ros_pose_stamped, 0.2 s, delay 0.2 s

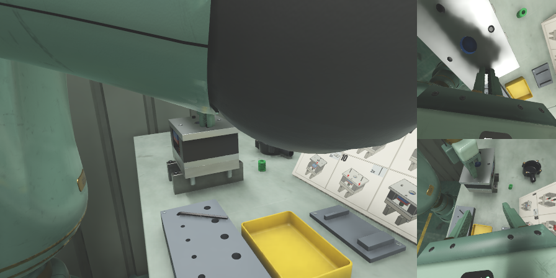R 511 -116 248, -23 67 -70, 95 32 0, 70. L 417 53 171, 0 0 -100, 70 -71 0, 8. Base. Camera 265 -479 287, 26 92 -27, 95 -29 -7
right_pose: {position: {x: 0.5108, y: -0.1163, z: 0.2475}, orientation: {x: -0.538, y: -0.750, z: -0.224, w: 0.312}}
right_gripper: {position: 0.0696}
left_pose: {position: {x: 0.4171, y: 0.0532, z: 0.1707}, orientation: {x: -0.925, y: -0.380, z: 0.000, w: 0.001}}
left_gripper: {position: 0.0084}
base: {forward: 0.0000, left: 0.0000, turn_left: 0.000}

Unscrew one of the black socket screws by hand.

right_pose: {position: {x: 0.5108, y: -0.1165, z: 0.2478}, orientation: {x: -0.538, y: -0.750, z: -0.224, w: 0.312}}
left_pose: {position: {x: 0.4175, y: 0.0533, z: 0.1712}, orientation: {x: -0.925, y: -0.380, z: 0.000, w: 0.001}}
left_gripper: {position: 0.0225}
base: {forward: 0.0001, left: 0.0002, turn_left: 0.000}
